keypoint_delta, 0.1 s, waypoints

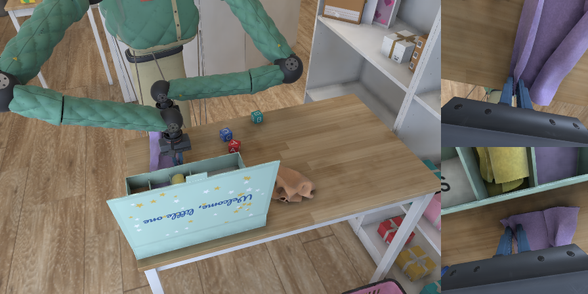R -203 946 926, 0 100 0, -96 1 -27, 11. L -255 947 1104, 0 100 0, -96 0 -27, 10. Base. Camera 962, -3 68 73, 100 4 0

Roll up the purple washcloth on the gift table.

R497502499494500498504500501 L496503499505501501497500499 B500500500
